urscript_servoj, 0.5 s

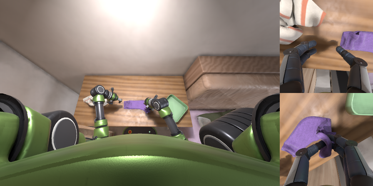R joints -24 -25 120 21 -61 146, 323 -77 869, 0 0 -100, -60 -80 0, 0, tips 0 -5 141, 12 9 145, -12 7 144. L joints 12 -13 110 40 -103 85, 373 215 864, 0 0 -100, 0 -100 0, 51, tips 0 35 146, 12 -34 146, -12 -33 146. Torso joints 714. Base. Head 0 66. Camera 91 0 1696, 41 0 -91, 0 -100 0
servoj([-0.4114, -0.4397, 2.0996, 0.3710, -1.0611, 2.5432]) # right
rq_move(255) # right
set_thumb([0.000, -0.005, 0.141]) # right
set_index([0.012, 0.009, 0.145]) # right
set_middle([-0.012, 0.007, 0.144]) # right
servoj([0.2169, -0.2240, 1.9237, 0.6978, -1.8034, 1.4834]) # left
rq_move(152) # left
set_thumb([0.000, 0.035, 0.146]) # left
set_index([0.012, -0.034, 0.146]) # left
set_middle([-0.012, -0.033, 0.146]) # left
set_torso([0.714])
set_base([0.000, 0.000, 0.0000])
set_head([-0.0004, 1.1517])

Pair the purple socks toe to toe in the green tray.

servoj([-0.4842, -0.3219, 2.0134, 0.3171, -1.1635, 2.5630]) # right
set_thumb([0.000, 0.008, 0.134]) # right
set_index([0.012, -0.005, 0.138]) # right
set_middle([-0.012, -0.004, 0.138]) # right
set_index([0.012, -0.033, 0.146]) # left
set_head([0.0013, 1.1509])
